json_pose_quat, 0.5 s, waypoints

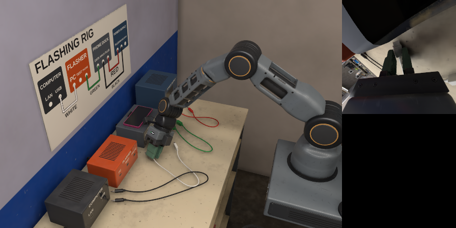R 607 57 22, 20 46 -87, -34 -80 -50, 16. Base. Camera 207 938 871, 29 -77 -57, -94 -35 0
{"arm": {"position": [0.607, 0.057, 0.022], "rotation": [0.251, -0.947, 0.191, -0.053], "gripper": 0.016}, "base": [0.000, 0.000, 0.000]}

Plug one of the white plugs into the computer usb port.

{"arm": {"position": [0.607, 0.058, 0.019], "rotation": [0.249, -0.948, 0.192, -0.050], "gripper": 0.012}}
